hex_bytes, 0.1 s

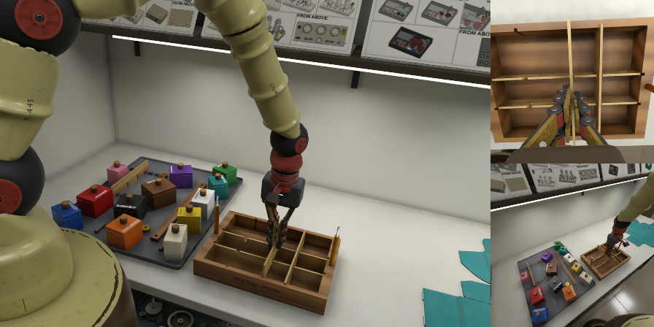R 114 598 777, 0 100 2, 94 1 -34, 3. Base. Camera 1545, 3 45 89, 100 -6 0

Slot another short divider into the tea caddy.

7FF7FF80D800800800FFF800800800
